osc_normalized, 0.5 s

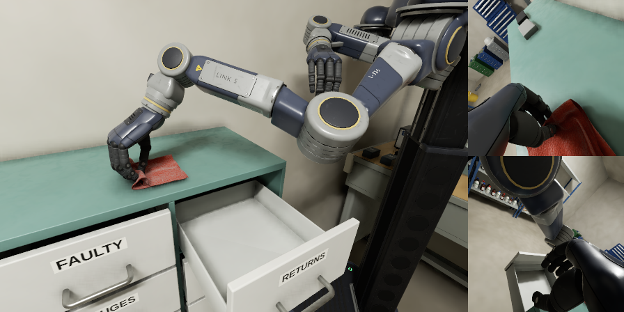R 242 176 1173, -5 34 -94, -12 93 34, 41, tips 15 19 124, 21 75 125, 4 75 125, -13 75 122, -28 77 109. L 632 426 1037, -1 -1 -100, -69 -72 2, 4, tips 15 -37 125, 21 -58 125, 4 -53 126, -12 -52 122, -28 -55 109. Camera 327 814 1285, 20 -88 -42, -97 -24 3

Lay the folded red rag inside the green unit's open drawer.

[0.000, 0.000, 0.000, 0.000, 0.000, 0.000, 0.14, 0.000, 0.000, 0.000, 0.000, 0.000, 0.000, 0.000, 0.000, 0.000, 0.000, 0.000, 0.000, 0.000, 0.000, 0.000, 0.004, 0.001, 0.056, 0.000, 0.000, 0.000, 1.00, 0.001, -0.014, 0.001, 0.000, 0.045, -0.003, 0.000, 0.019, -0.004, 0.000, 0.019, 0.000, -0.001, 0.020, 0.000]
